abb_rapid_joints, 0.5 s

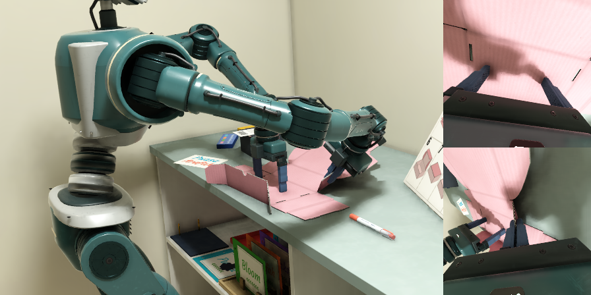R joints 67 37 -80 69 114 -69 2, 519 -130 847, -14 62 -77, 29 -72 -63, 2. L joints 96 8 -125 92 96 -56 84, 421 16 815, 0 0 -100, 7 -100 0, 110. Torso joints 393. Base. Camera -323 -1408 1338, 38 89 -25, 91 -41 -8
T_ROB_R: MoveAbsJ [66.7,36.8,-80.3,69.2,113.8,-69.2,1.6], vmax, fine, tool0;
T_ROB_R: g_MoveTo 2.1;
T_ROB_L: MoveAbsJ [96.1,8.2,-125.1,91.9,95.8,-55.7,84.2], vmax, fine, tool0;
T_ROB_L: g_MoveTo 109.9;
Set_torso [393.0];
Set_base [0.0,0.0,0.0];

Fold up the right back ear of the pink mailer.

T_ROB_R: MoveAbsJ [60.7,43.9,-75.6,79.0,113.4,-59.3,-9.0], vmax, fine, tool0;
T_ROB_R: g_MoveTo 0.0;
T_ROB_L: MoveAbsJ [95.0,8.0,-125.7,91.3,95.2,-55.0,83.9], vmax, fine, tool0;
T_ROB_L: g_MoveTo 110.0;
Set_base [-0.2,-0.1,0.0];
